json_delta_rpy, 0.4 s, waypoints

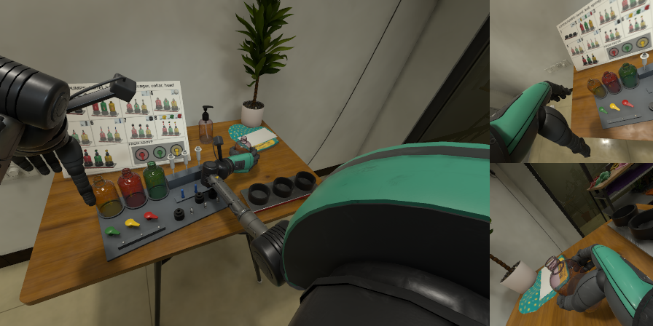R 527 -606 818, 62 -74 -26, -76 -64 0, 54, tips 15 8 124, 21 76 125, 4 78 125, -12 79 122, -28 75 109. L 488 -93 1026, 0 0 -100, -100 0 0, 96, tips 15 12 123, 21 -106 124, 4 -106 125, -13 -107 122, -28 -104 102. Base. Head -49 35. Camera 111 -67 1311, 46 -62 -63, -75 -66 9

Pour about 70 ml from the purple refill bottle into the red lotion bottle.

{"right": {"position": {"x": 0.0, "y": 0.1, "z": 0.0}, "grip": 0.38, "thumb": {"thumb_x": 1.5, "thumb_y": 32.5, "thumb_z": -5.0}, "index": {"index_x": -0.8, "index_y": -18.1, "index_z": -3.1}, "middle": {"middle_x": -0.1, "middle_y": -11.1, "middle_z": -2.0}, "ring": {"ring_x": -0.1, "ring_y": -4.5, "ring_z": -0.4}, "little": {"little_x": 0.9, "little_y": -3.0, "little_z": 0.0}}, "left": {"index": {"index_x": 2.0, "index_y": 0.0, "index_z": 0.0}, "middle": {"middle_x": 2.0, "middle_y": 0.0, "middle_z": 0.0}, "ring": {"ring_x": 2.0, "ring_y": 66.2, "ring_z": -40.7}, "little": {"little_x": 7.2, "little_y": 64.2, "little_z": -15.7}}}
